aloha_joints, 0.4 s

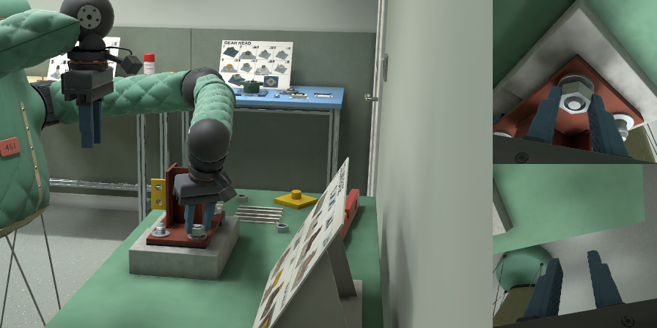R joints 125 71 -99 103 -73 111 26, 658 -520 336, 0 0 -100, 14 -99 0, 28. L joints 100 -3 -97 70 -71 102 25, 751 -250 100, -21 23 -95, -75 -66 0, 30. Torso joints 554. Camera 1267 -1611 602, -28 93 -24, 96 29 2
[1.742, -0.058, -1.690, 1.228, -1.243, 1.787, 0.429, 0.27, 2.186, 1.240, -1.722, 1.795, -1.279, 1.940, 0.451, 0.25, 0.554]

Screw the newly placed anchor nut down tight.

[1.761, -0.072, -1.710, 1.253, -1.307, 1.794, 0.132, 0.24, 2.187, 1.239, -1.722, 1.794, -1.279, 1.940, 0.451, 0.25, 0.553]
